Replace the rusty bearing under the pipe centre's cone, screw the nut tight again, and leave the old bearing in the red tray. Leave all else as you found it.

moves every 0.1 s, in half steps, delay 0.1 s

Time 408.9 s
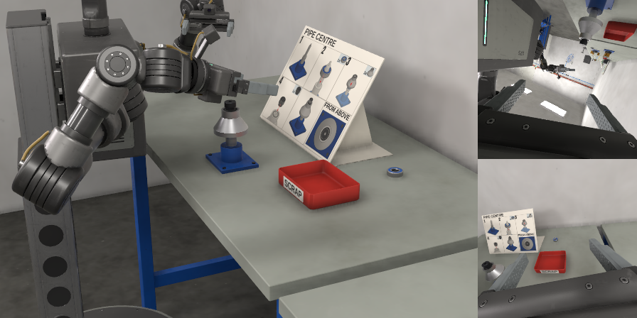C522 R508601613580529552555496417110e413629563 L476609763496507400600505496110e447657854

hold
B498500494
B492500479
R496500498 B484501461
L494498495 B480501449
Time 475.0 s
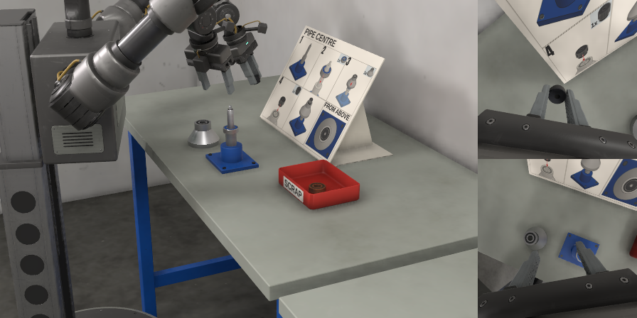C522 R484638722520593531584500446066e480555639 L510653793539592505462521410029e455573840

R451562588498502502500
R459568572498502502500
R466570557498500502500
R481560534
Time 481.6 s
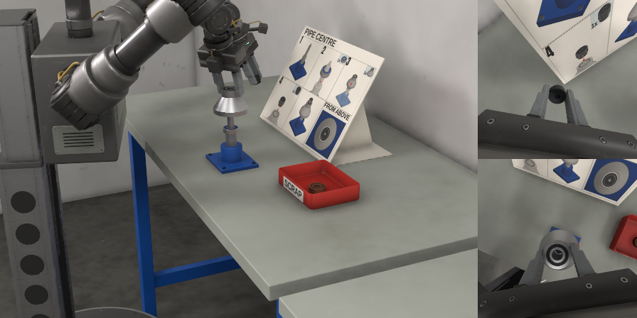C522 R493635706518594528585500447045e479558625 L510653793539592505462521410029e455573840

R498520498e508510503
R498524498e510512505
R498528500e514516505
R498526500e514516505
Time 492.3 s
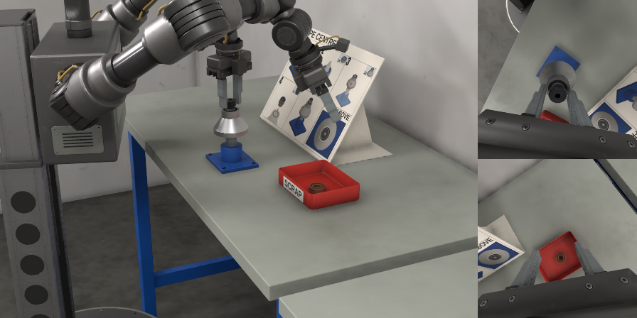C522 R552633656544590502505500400062e480568609 L492642705500600500563500577038e468555763

L500500500500382500500e516518504
L500500500500382500500
L500500502500384500500
L498500502500384500500e506506501
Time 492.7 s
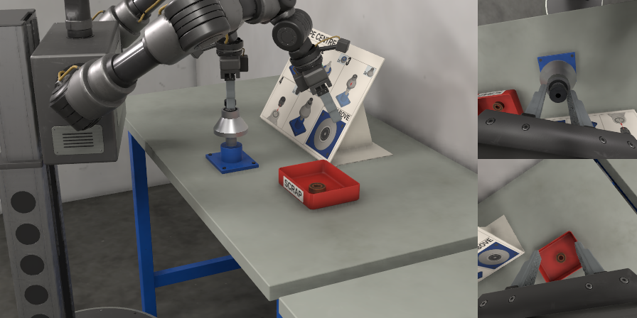C522 R552633656544590502505500400062e480568609 L492642705500600500476500597038e473561764

L500500500500384500500
L498498500500382500500e496494498
L498500500500382500500e498498498
L500500500500384500500e494494497
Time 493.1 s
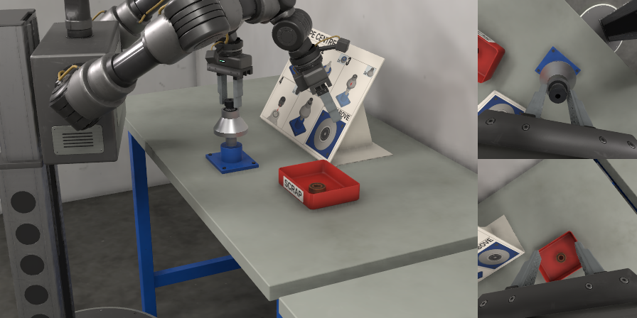C522 R552633656544590502505500400062e480568609 L492642705500600500418500558038e473561765

L500500500500384502500e502502498
L500498500500384502500e498498500
L500500500500382500500
L500500502500382500500e500500500
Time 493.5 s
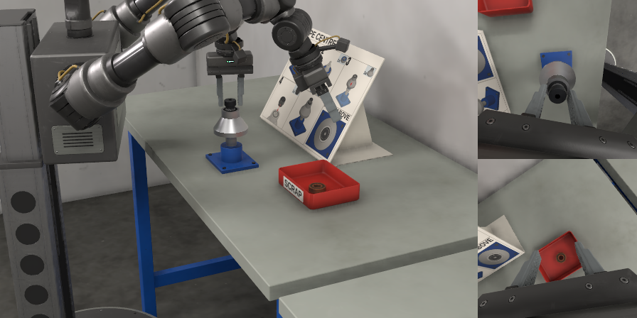C522 R552633656544590502505500400062e480568609 L492642705500600500404500471038e473561764

R500498500 L500500500500406500500
L500498502500450500500
hold
L500500500
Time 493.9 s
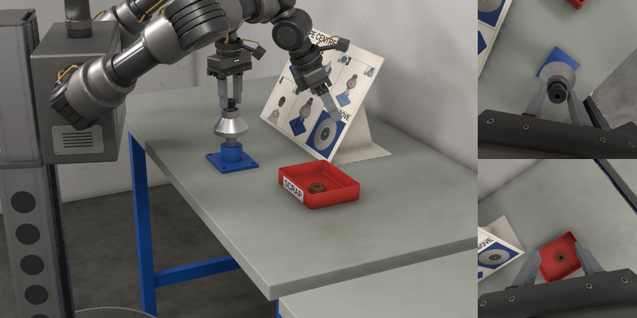C522 R552633656544590502505500400062e480568609 L492642705500600500432500427038e473561764

L500500500500500500482
hold
hold
hold
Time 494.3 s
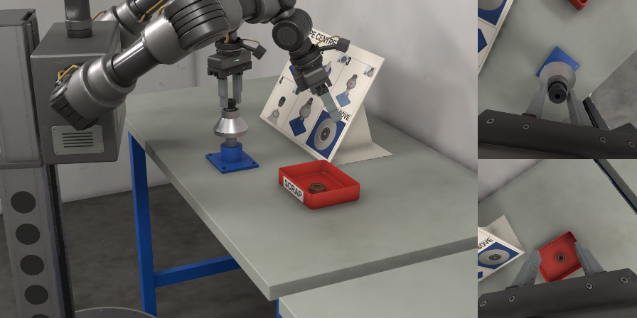C522 R552633656544590502505500400062e480568609 L492642705500600500432500426029e473561764

hold
hold
L500500500500526500500e490490497
L500500500500570500500
L500500500500604500500
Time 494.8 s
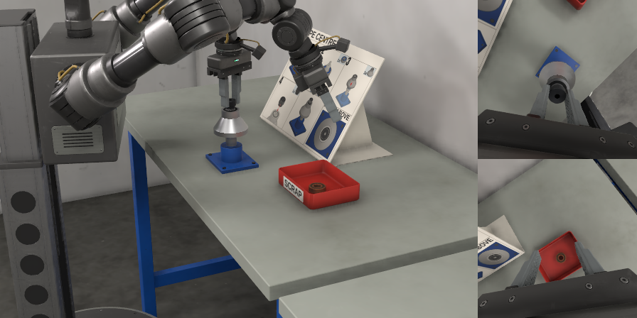C522 R552633656544590502505500400062e480568609 L492642705500600500428500430029e473560764

L500500502500618500500e480478494
L500500502500620500500
L500500502500620500500
L500500502500620500500e475478492
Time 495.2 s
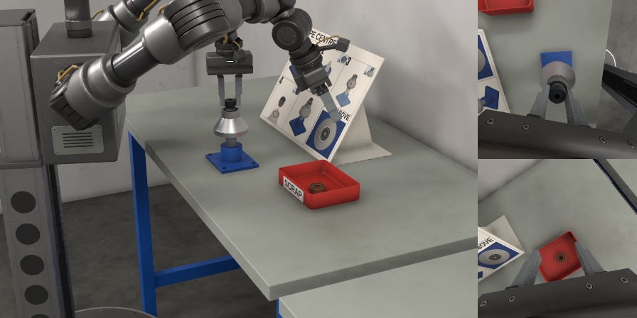C522 R552633655544590502505500400062e480568609 L492642705500600500400500499029e469556763

L502500502500620500500
L502500502500620500500
L502500500500622500500e475478488
L502500500500620500500
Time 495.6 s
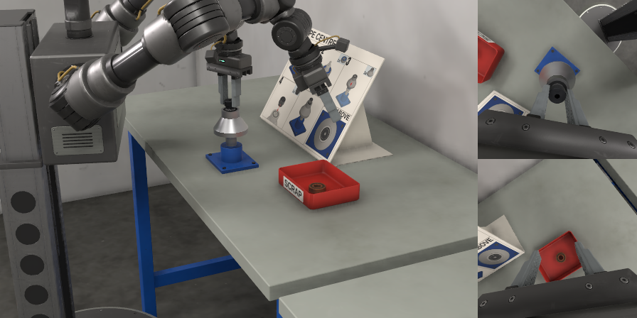C522 R551633655544590502505500400062e480568609 L492642705500600500432500574029e465552762

L502502500500620500500
L502502500500620500500
L502502500500622500500e471482483
L502502500500620498500
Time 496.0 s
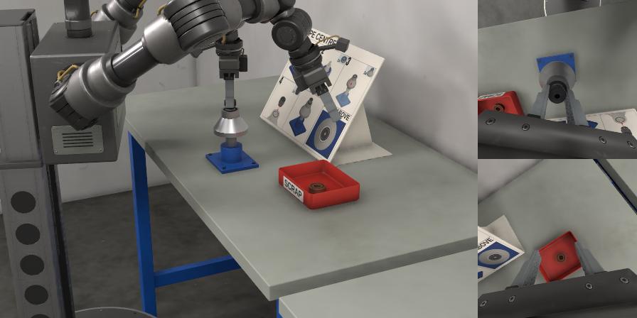C522 R552633656544590502505500400062e480568609 L492642705499600500509500600029e460549759

L502502498500620498500e483490488
L502502498500620500500e500500498
L502502498500620500500
L502502498500620500500e500500500
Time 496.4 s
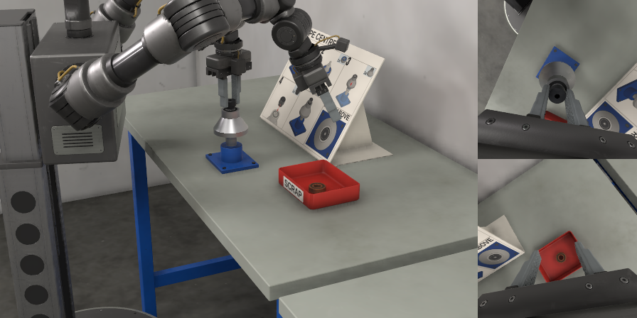C522 R552633656544590502505500400062e480568609 L492642705500600500580500560029e457546757

L502502498500620500500e502502502
L502502498500622500500e502502502
L500502498500620500500e502500500
L500502498500620500500e504502500
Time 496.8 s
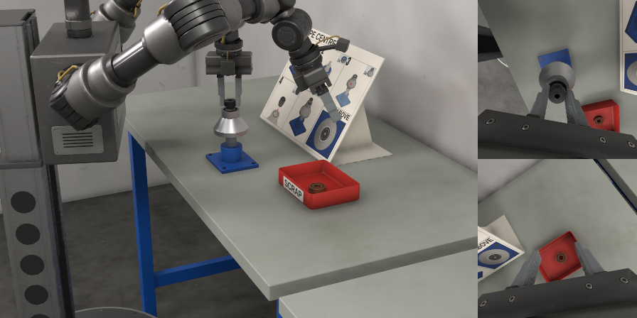C522 R552633656544590502505500400062e480568609 L492642705500600500596500471029e456546757

L500502498500620500500e502500500
L500502498500620500500e502502500
L500502498500622500500
L500502498500596502500
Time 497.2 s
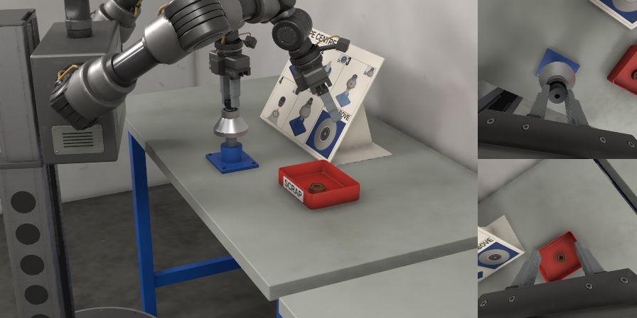C522 R552633656544590502505500400062e480568609 L492642705500600500552500414029e456546757

L500502500500552500500
hold
hold
hold
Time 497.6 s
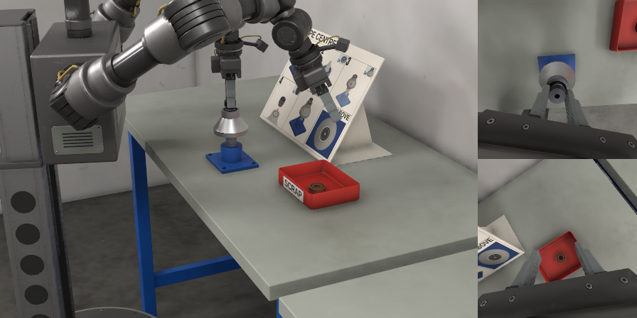C522 R552633656544590502505500400062e480568609 L492642705500600500510500401029e455545756

L498502500500498500514
L498502500500498500509
hold
L500500500
L500498500500474500500
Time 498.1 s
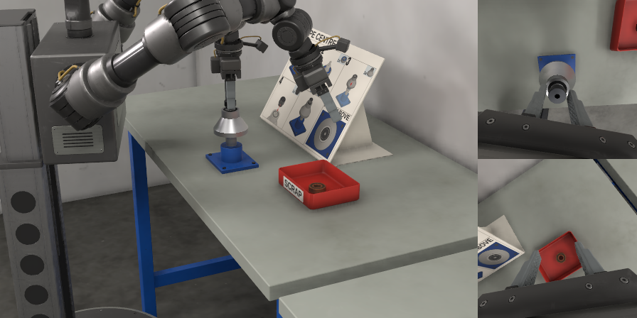C522 R552633656544590502505500400062e480568609 L492642705500600500511500401038e455546756

L500498500500430500500
L500500500500396500500
L502500500500382500500
L500500500500380500500
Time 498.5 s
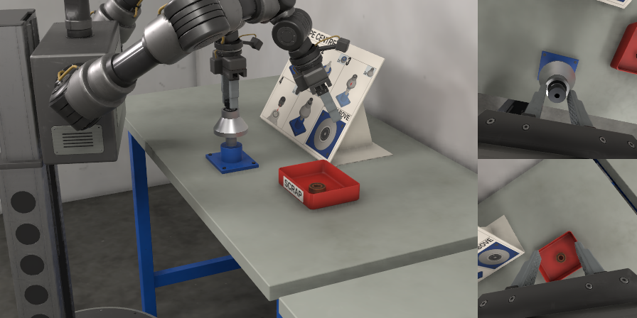C522 R552633656544590502505500400062e480568609 L492642705500600500557500418038e459548759

L500500500500380500500
L500500500500380500500
L500500500500378500500
L500500500500380500500
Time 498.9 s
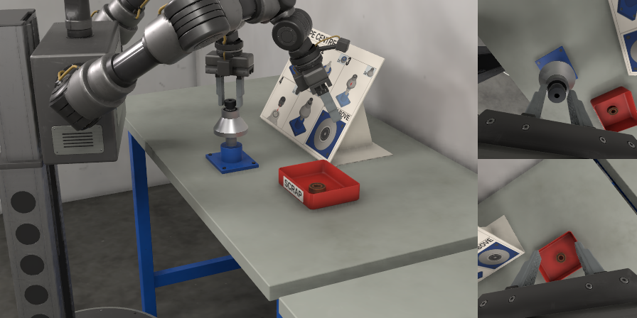C522 R552633656544590502505500400062e480568609 L492642705500600500599500488038e464552761

L500500500500380500500
L498500500500380500500
L498500500500380500500
L500500500502378500500e516518504
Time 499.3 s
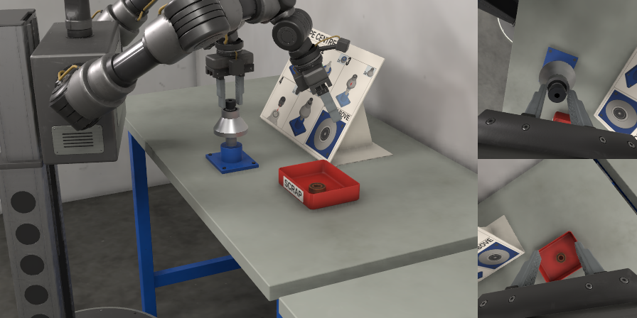C522 R552633656544590502505500400062e480568609 L492642705500600500582500557038e468555763

L500500500502380500500
L500500500500380500500
L500500500500380500500
L500500502500380500500e506506501
